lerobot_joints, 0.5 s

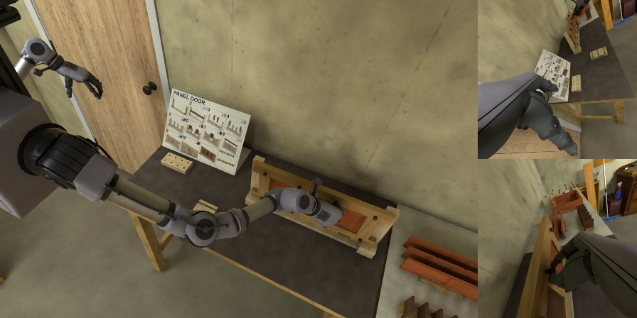R joints 14 48 54 11 -35 122, 501 -797 230, 78 -7 -62, -24 -95 -20, 4, tips 15 33 125, 21 59 126, 5 45 63, -12 44 56, -28 40 50. L joints 22 41 107 -107 96 143, 440 260 374, 0 1 -100, -50 87 1, 96, tips 15 12 123, 26 -105 124, 5 -106 125, -16 -106 122, -40 -102 103. Torso joints 730. Base. Camera -198 -745 1141, 60 28 -74, 45 -89 2
{"right_j1.pos": 13.7, "right_j2.pos": 47.8, "right_j3.pos": 53.6, "right_j4.pos": 10.7, "right_j5.pos": -35.4, "right_j6.pos": 122.2, "right_grip.pos": 4, "right_thumb_x.pos": 14.7, "right_thumb_y.pos": 32.9, "right_thumb_z.pos": 124.6, "right_index_x.pos": 21.4, "right_index_y.pos": 58.6, "right_index_z.pos": 126.5, "right_middle_x.pos": 5.0, "right_middle_y.pos": 45.1, "right_middle_z.pos": 62.9, "right_ring_x.pos": -11.8, "right_ring_y.pos": 43.5, "right_ring_z.pos": 55.5, "right_little_x.pos": -27.8, "right_little_y.pos": 40.2, "right_little_z.pos": 50.4, "left_j1.pos": 21.5, "left_j2.pos": 41.0, "left_j3.pos": 107.1, "left_j4.pos": -107.0, "left_j5.pos": 96.2, "left_j6.pos": 142.6, "left_grip.pos": 100, "left_thumb_x.pos": 15.0, "left_thumb_y.pos": 12.0, "left_thumb_z.pos": 123.1, "left_index_x.pos": 25.9, "left_index_y.pos": -105.4, "left_index_z.pos": 124.4, "left_middle_x.pos": 5.0, "left_middle_y.pos": -106.2, "left_middle_z.pos": 125.3, "left_ring_x.pos": -16.1, "left_ring_y.pos": -106.3, "left_ring_z.pos": 121.7, "left_little_x.pos": -39.7, "left_little_y.pos": -102.0, "left_little_z.pos": 103.2, "t1.pos": 730.0, "forward.pos": 0.0, "left.pos": 0.0, "turn_left.pos": 0.0}

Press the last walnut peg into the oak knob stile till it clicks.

{"right_j1.pos": 6.3, "right_j2.pos": 50.7, "right_j3.pos": 59.4, "right_j4.pos": 10.9, "right_j5.pos": -35.5, "right_j6.pos": 128.4, "right_grip.pos": 0, "right_thumb_x.pos": 14.6, "right_thumb_y.pos": 37.0, "right_thumb_z.pos": 124.6, "right_index_x.pos": 20.7, "right_index_y.pos": 54.8, "right_index_z.pos": 125.8, "right_middle_x.pos": 5.0, "right_middle_y.pos": 43.1, "right_middle_z.pos": 73.9, "right_ring_x.pos": -10.8, "right_ring_y.pos": 40.5, "right_ring_z.pos": 66.5, "right_little_x.pos": -26.8, "right_little_y.pos": 37.2, "right_little_z.pos": 59.4, "left_j1.pos": 21.5, "left_j2.pos": 40.9, "left_j3.pos": 107.1, "left_j4.pos": -107.0, "left_j5.pos": 96.2, "left_j6.pos": 142.6, "left_grip.pos": 100, "left_thumb_x.pos": 15.0, "left_thumb_y.pos": 11.9, "left_thumb_z.pos": 123.1, "left_index_x.pos": 25.9, "left_index_y.pos": -105.4, "left_index_z.pos": 124.4, "left_middle_x.pos": 5.0, "left_middle_y.pos": -106.2, "left_middle_z.pos": 125.3, "left_ring_x.pos": -16.1, "left_ring_y.pos": -106.3, "left_ring_z.pos": 121.7, "left_little_x.pos": -39.7, "left_little_y.pos": -102.0, "left_little_z.pos": 103.2, "t1.pos": 730.0, "forward.pos": -0.1, "left.pos": 0.1, "turn_left.pos": 0.0}
